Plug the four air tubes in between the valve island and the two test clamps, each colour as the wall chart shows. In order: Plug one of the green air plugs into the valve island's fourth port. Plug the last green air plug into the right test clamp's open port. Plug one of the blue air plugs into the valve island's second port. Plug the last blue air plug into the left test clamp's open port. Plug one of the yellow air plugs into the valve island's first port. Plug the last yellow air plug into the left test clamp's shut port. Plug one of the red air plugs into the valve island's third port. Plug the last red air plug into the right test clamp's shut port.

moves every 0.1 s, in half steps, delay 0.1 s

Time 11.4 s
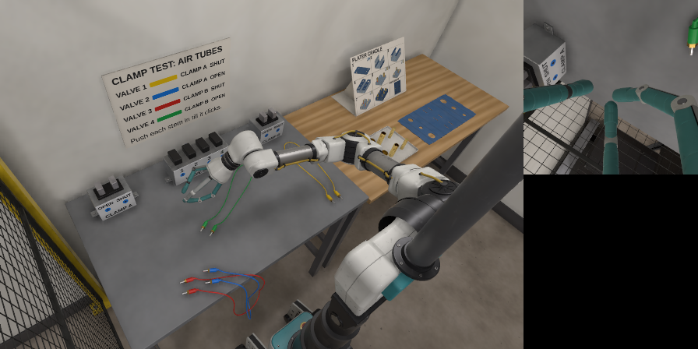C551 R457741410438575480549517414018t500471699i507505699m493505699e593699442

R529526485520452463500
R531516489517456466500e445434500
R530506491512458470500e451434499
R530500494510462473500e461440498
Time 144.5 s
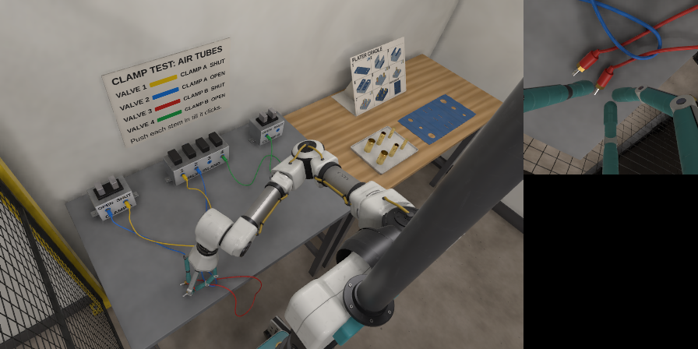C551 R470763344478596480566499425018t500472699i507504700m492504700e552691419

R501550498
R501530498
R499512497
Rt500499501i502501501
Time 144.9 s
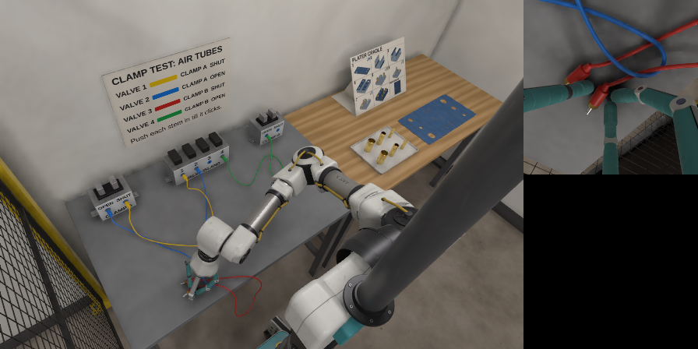C551 R470771344478596480566500425016t500472699i506503698m492504700e554697418

Ri505503502
Rt500498501i506503503
Rt500497501i508503503
R499506497500500500500t500495501i508503503
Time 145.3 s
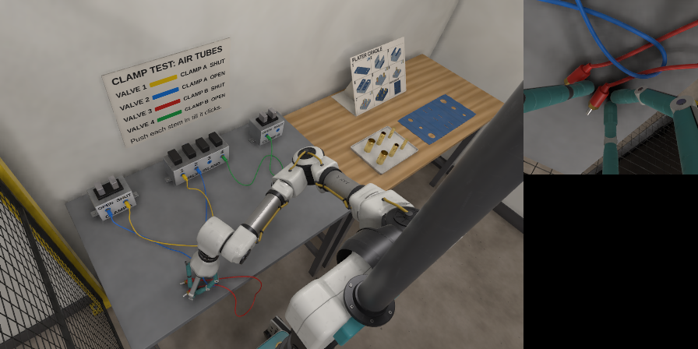C551 R470771344478596481566500425016t500472699i505504698m492504700e554697418

Rt500495501i509503503
Rt500495501i509502503
Rt500497500
hold
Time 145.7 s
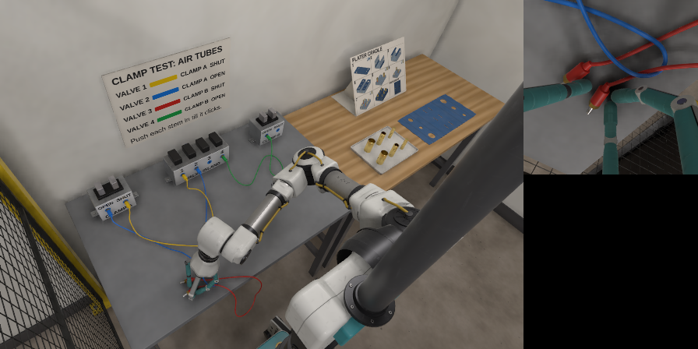C551 R470771344477595481566501425018t500469700i506504698m492504700e554697418

hold
Rt500504500i502501502
Rt500503500i500500501m503499500
Rt500506500i498499501m505498500
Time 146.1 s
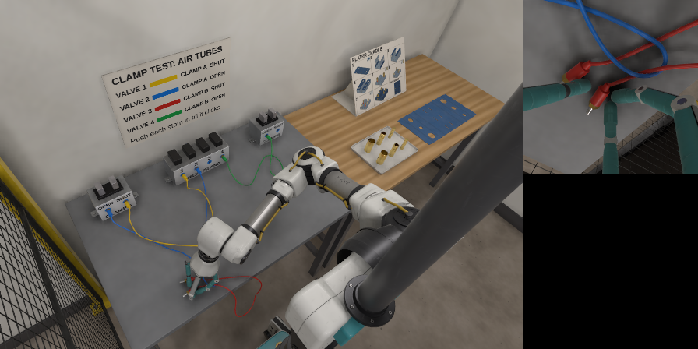C551 R470771344477595481566501425018t500470700i506504698m492504700e554697418

Rt500505500i498498501
R500504496t500505500i498498501m504498500
R500502496t500505500i498498501m504498499
R500502496t500505500
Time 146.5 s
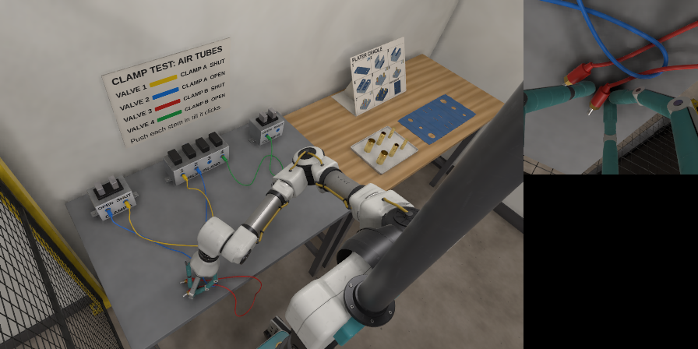C551 R470771344477595481566501425012t500474700i503503699m494502701e554697418

R500500496t500505500
Rt500501500
Rt500506498i493496497m511495496
R500496496t500512496i485491493m519491492
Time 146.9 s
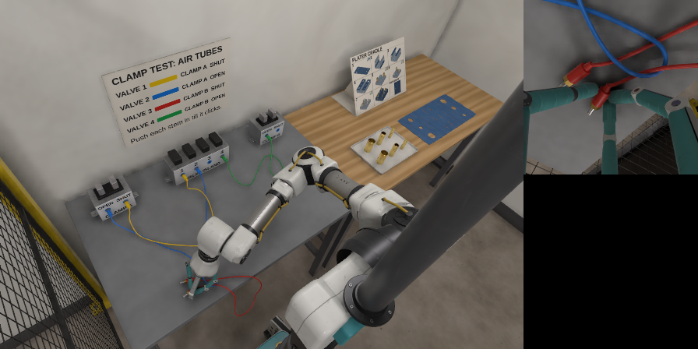C551 R470771344478596481566500425009t500478700i503502700m494502701e554697418

R500490496t500517494i479488489m524488488
R499476497t500513496i482490492m521490490
R499462497t500510497i486492493m517492492
R499448497
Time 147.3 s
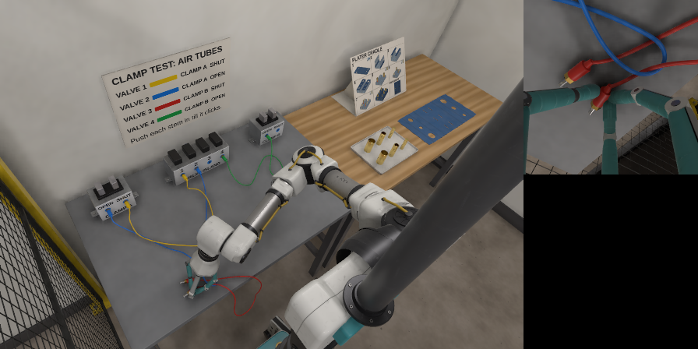C551 R470769344478596481566500425006t500480698i503501699m495501700e554696418

R501440498
R499438497i485492493
R499442497
R499454497
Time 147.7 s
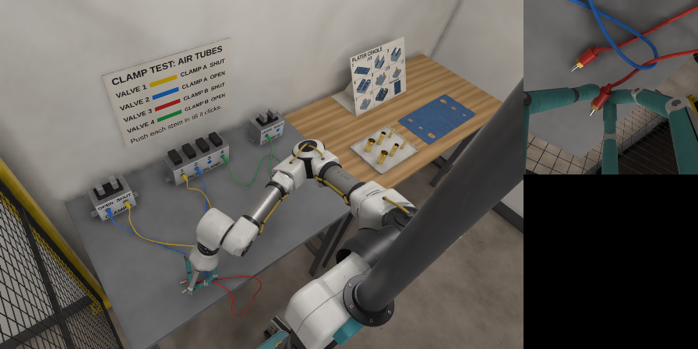C551 R470760344478595481566500425006t500480698i503502699m495502700e553691419

R499466497
R499480497
hold
hold
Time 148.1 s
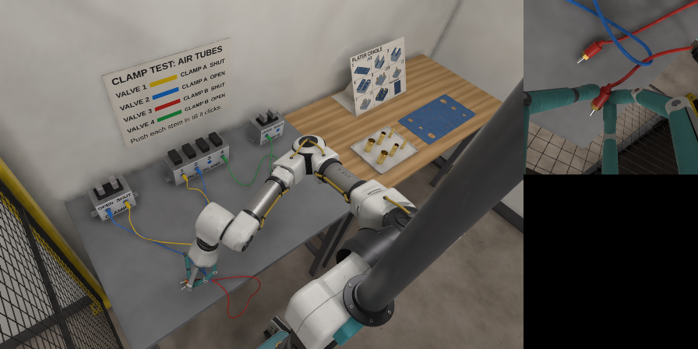C551 R470754344478596481566500425006t500480698i503502699m495502700e552687420

R499498497
hold
hold
hold
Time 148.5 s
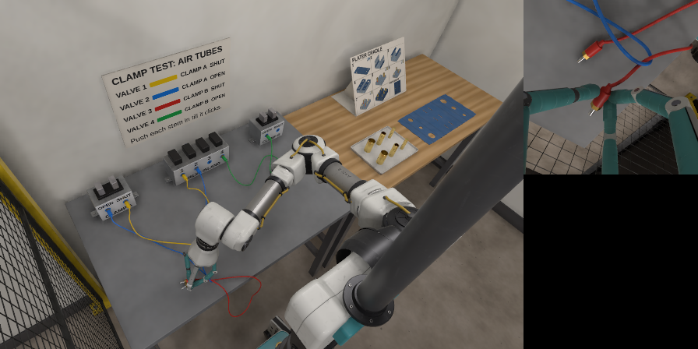C551 R470754344478596481566500425006t500480698i503502699m495502700e551687420

hold
hold
hold
R499494497
R499490497
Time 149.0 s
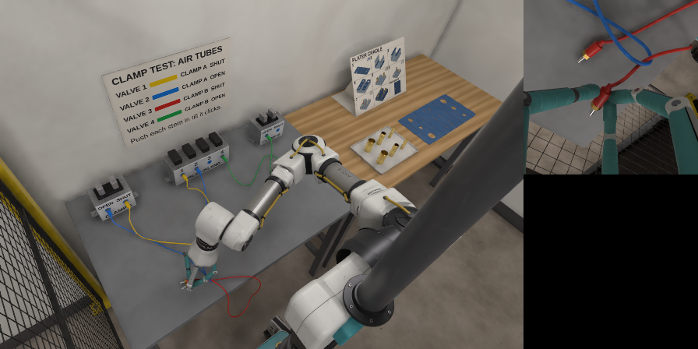C551 R470754344478596481566500425006t500480698i503502699m495502700e551687420

R499480497
R501474503500502500500
R502474523500510500500
R505482548500522500500
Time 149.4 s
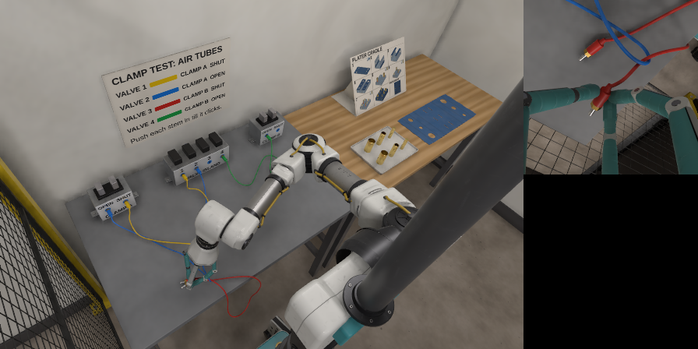C551 R470751344478596481566500425006t500480698i503502699m495502700e551686421

R509490582500536500500
R510498609500548500500
R512502625500554500500
R512504629501558498500
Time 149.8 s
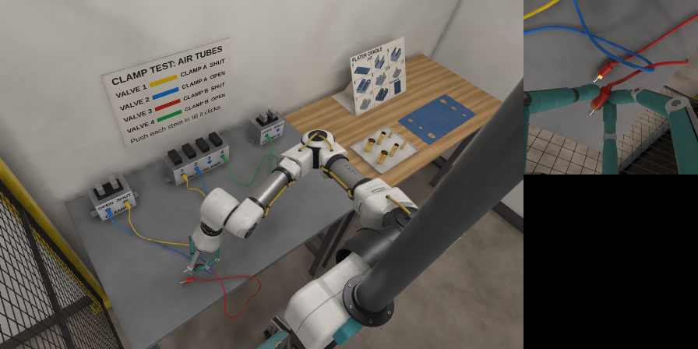C551 R471749356474595485551500414006t500480698i503502699m495502700e560685425

R511502631503558499500
R511502631503560499500
R512506632502560501500
R514508633502560501500
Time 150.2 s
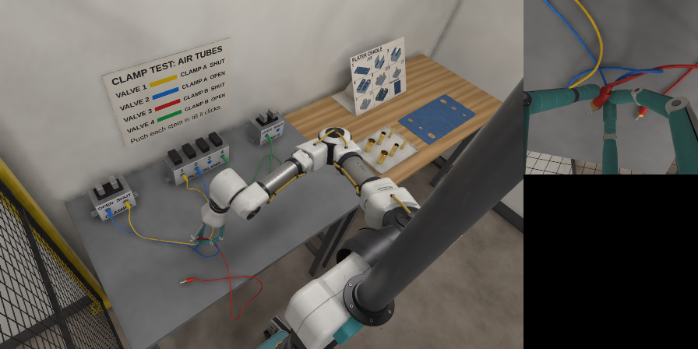C551 R473750380471596494519500402006t500480698i503502699m495502700e572685429

R514508633502558501500
R511504634502558501500
R511504631501558498500
R511502631501558498500
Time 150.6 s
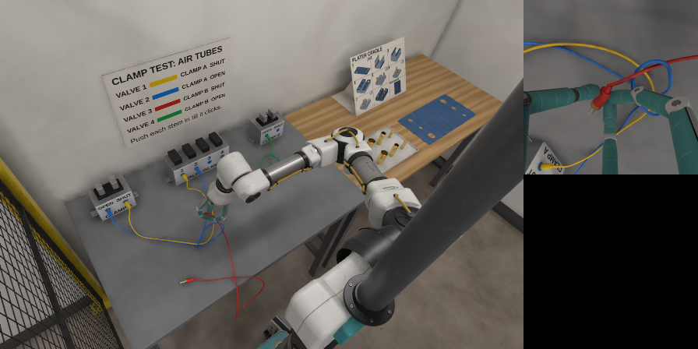C551 R475752404471595505483500401006t500480698i503502699m495502700e582685430

R511502631500560500500
R510502632502560501500
R510502632502560501500e506494502
R509504630503556499500
